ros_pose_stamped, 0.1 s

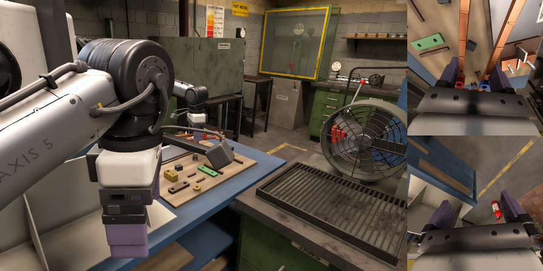R 346 -357 299, 0 0 -100, 0 -100 0, 94. L 432 368 123, -1 0 -100, -28 96 1, 62. Base. Camera 411 -615 510, 5 93 -37, 100 -5 3
right_pose: {position: {x: 0.3464, y: -0.3571, z: 0.2986}, orientation: {x: 1.000, y: 0.000, z: 0.000, w: 0.000}}
right_gripper: {position: 0.0940}
left_pose: {position: {x: 0.4323, y: 0.3678, z: 0.1233}, orientation: {x: 0.144, y: -0.990, z: -0.002, w: 0.007}}
left_gripper: {position: 0.0618}
base: {forward: 0.0000, left: 0.0000, turn_left: 0.000}

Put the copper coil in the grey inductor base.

right_pose: {position: {x: 0.3466, y: -0.3567, z: 0.2985}, orientation: {x: 1.000, y: 0.000, z: 0.000, w: 0.001}}
left_pose: {position: {x: 0.4107, y: 0.3807, z: 0.1243}, orientation: {x: 0.188, y: -0.982, z: -0.002, w: 0.007}}
left_gripper: {position: 0.0519}
base: {forward: -0.0001, left: 0.0000, turn_left: 0.000}
